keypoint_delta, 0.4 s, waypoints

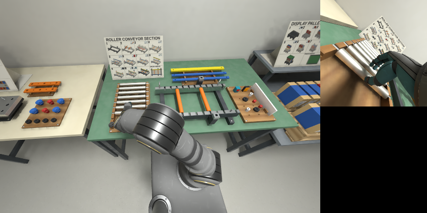R -186 607 388, -2 94 34, -7 -34 94, 31, tips 12 17 104, 20 61 105, 5 61 105. Base. Camera 1466, 0 82 57, 100 0 0

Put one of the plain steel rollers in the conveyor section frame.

R500520501500501494500498503t500500500i500500500m500500500 B500500500
